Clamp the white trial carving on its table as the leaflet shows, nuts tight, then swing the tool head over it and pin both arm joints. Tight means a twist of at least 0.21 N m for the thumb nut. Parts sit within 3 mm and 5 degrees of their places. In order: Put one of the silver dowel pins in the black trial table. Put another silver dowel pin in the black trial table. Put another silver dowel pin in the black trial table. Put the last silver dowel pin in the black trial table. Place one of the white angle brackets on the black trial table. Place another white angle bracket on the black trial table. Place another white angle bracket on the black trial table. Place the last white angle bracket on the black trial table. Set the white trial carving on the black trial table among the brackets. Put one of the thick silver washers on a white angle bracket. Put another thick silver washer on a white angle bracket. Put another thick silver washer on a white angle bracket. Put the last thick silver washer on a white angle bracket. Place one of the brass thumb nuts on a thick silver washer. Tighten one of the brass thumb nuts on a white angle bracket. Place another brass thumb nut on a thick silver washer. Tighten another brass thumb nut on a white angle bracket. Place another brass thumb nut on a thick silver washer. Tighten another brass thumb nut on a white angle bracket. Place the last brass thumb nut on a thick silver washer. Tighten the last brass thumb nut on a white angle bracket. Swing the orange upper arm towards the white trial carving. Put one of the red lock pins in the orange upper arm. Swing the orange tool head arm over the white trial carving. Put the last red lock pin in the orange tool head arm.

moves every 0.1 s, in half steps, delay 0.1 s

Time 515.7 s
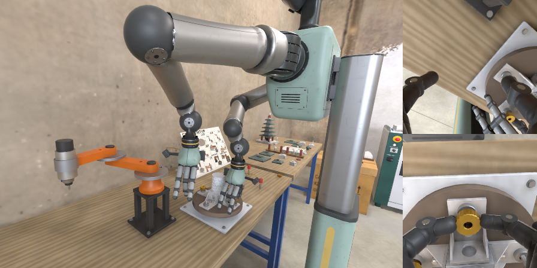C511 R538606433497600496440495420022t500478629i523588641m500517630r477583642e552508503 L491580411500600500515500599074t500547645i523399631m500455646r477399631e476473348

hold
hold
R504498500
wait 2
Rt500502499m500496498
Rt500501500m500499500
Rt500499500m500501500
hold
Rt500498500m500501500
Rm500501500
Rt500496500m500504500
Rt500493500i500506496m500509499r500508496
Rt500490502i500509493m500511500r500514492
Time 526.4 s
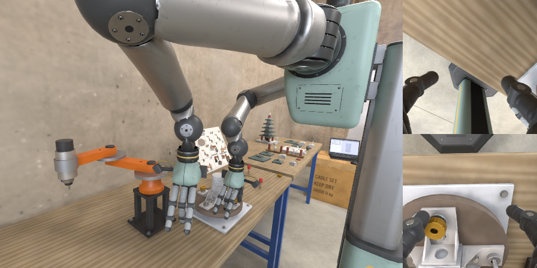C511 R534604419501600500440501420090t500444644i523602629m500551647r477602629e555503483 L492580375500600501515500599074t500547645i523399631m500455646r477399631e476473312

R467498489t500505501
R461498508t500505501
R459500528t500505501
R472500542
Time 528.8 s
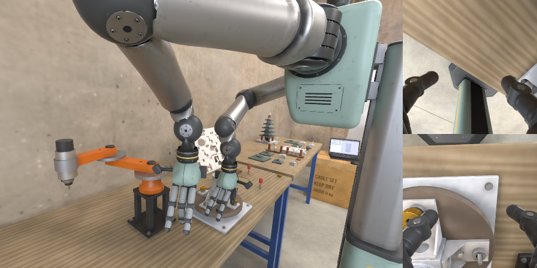C511 R527604421501600500440501420079t500454645i523602629m500551647r477602629e554502482 L491580375500600500515500599074t500547645i523399631m500455646r477399631e476473313

R501500539t500496500
R519498529t500495500e511492526
R532500516t500495500e509494521
R541498500t500494499
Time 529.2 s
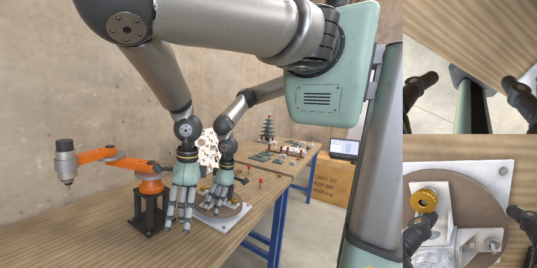C511 R529604428500600501441501420083t500450645i523602629m500551647r477602629e556500487 L491580375500600500515500599074t500547645i523399631m500455646r477399631e476473312

R546498479t500494499
R542500461t500497499
R525500454
R505500457t500503500
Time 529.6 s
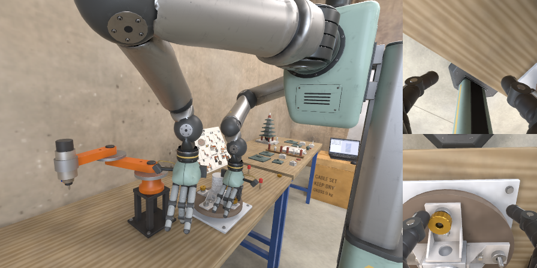C511 R536604422500600500441500420089t500444644i523602629m500551647r477602629e556502485 L492579375500600500515500599074t500547645i523399631m500455646r477399631e476473312

R486500472t500503501
R470500488
R461498504
R459498521
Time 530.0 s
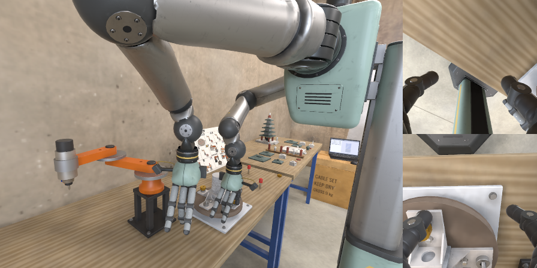C511 R531604418501600500440500420086t500448645i523602629m500551647r477602629e554503480 L492580375500600500515500599074t500547645i523399631m500455646r477399631e476473312

R463498539t500501500
R479500546t500497500
R499500543t500496500
R519500531t500496500
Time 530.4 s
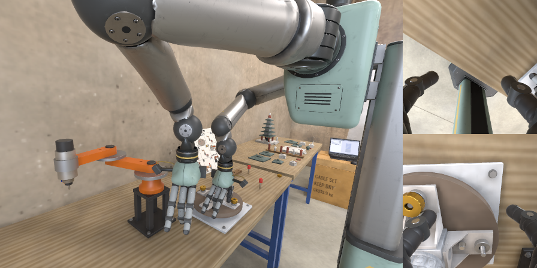C511 R525604426501600500440501420084t500449645i523602629m500551647r477602629e555501485 L491580375500600500515500599074t500547645i523399631m500455646r477399631e476473313

R535498515t500498500
R543498496e506500510
R546498479
R539498462
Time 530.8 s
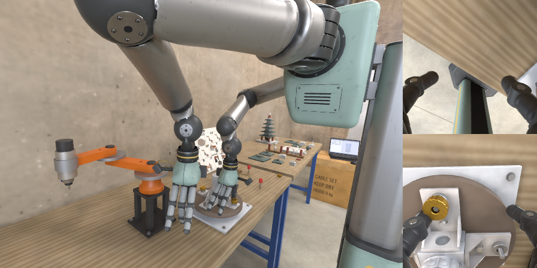C511 R534604426500600501441501420090t500443645i523602629m500551647r477602629e557501488 L491580375500600500515500599074t500547645i523399631m500455646r477399631e476473312

R524498456t500504500
R507500458t500505500
R487500470t500505500
R472498485t500502500
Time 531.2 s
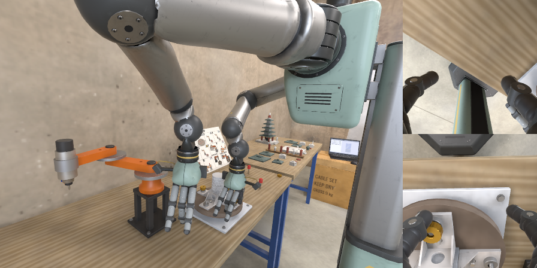C511 R534604419500600500440501420086t500447645i523602629m500551647r477602629e555503482 L492580375500600501515500599074t500547645i523399631m500455646r477399631e476473312

R464498503t500501500
R462498520t500499500
R466500536
R479502546
